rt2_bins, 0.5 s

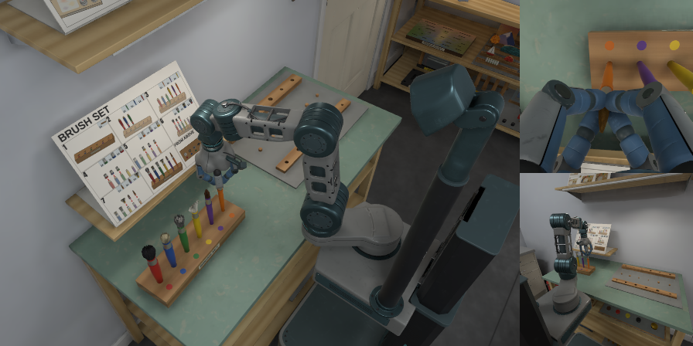R 508 176 197, 1 -5 -100, 68 73 -3, 5, tips 0 -12 156, 9 0 155, 0 12 156, -16 0 157. Base. Camera -86 751 1184, 39 -52 -76, -80 -60 0

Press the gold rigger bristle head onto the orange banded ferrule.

0 128 128 126 128 128 128 231 128 106 139 157 128 146 128 159 147 96 128 148 128 128 128
